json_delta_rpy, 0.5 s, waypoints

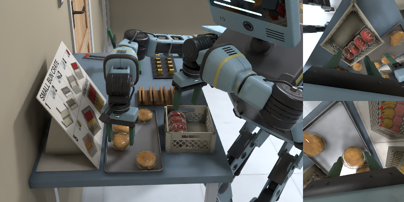R 612 -171 33, 0 0 -100, 57 -82 0, 64. L 407 -82 136, 2 -15 -99, 99 -14 4, 67. Base. Camera 1172 625 756, -57 -65 -51, -76 65 1

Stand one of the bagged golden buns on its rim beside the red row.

{"right": {"position": {"x": -31.2, "y": 10.0, "z": 68.0}, "rotation": {"roll": 11.1, "pitch": -9.2, "yaw": 11.3}, "grip": 0.56}, "left": {"position": {"x": 33.9, "y": 44.4, "z": 21.3}, "rotation": {"roll": 4.5, "pitch": 17.6, "yaw": 53.5}}, "base": {"forward": -0.2, "left": -0.1, "turn_left": 0.0}}
